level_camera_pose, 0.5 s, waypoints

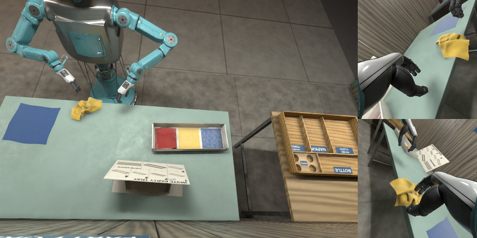R -541 1173 741, 14 98 -15, 69 -21 -70, 50, tips 15 15 124, 21 80 126, 4 79 125. L -228 1163 677, -12 98 -17, 56 21 80, 45, tips 15 -16 124, 21 -77 126, 4 -77 126. Base. Camera 2076, 11 90 42, 99 -13 0
R365793435514598485569479430050t500500500i500500500m500500500 L443791419488598483556521580045t500500500i500500500m500500500 B500500500

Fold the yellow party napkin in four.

B473505500
